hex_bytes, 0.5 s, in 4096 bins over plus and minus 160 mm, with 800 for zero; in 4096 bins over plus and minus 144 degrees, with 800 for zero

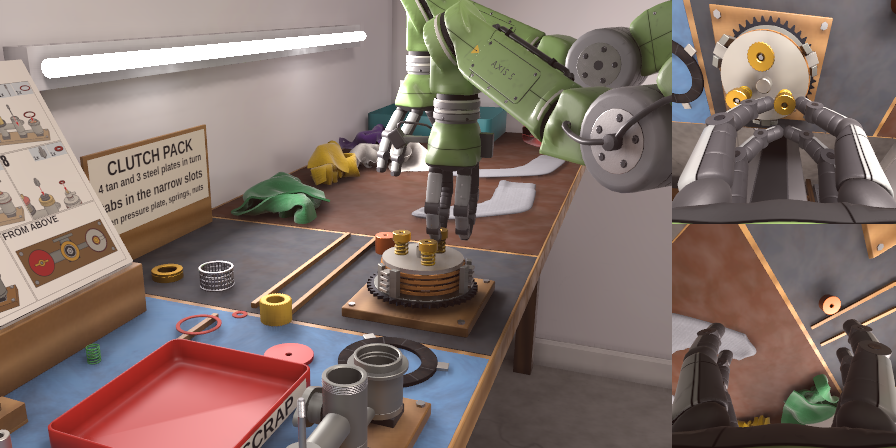R 144 250 1173, 0 100 0, -81 0 -59, 126, tips 18 -74 147, 18 74 146, -18 74 146, -18 -74 147. L 154 288 903, 0 100 0, 34 0 94, 21, tips 19 19 147, 18 -18 147, -18 -7 143, -18 7 143. Base. Camera 391, 0 29 96, 100 1 0

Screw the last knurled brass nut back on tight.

8008008008008008000008008008008008008008008008008008008008728C28038037FB4B7C238008467F98007C580280076481D80089B81D800800800
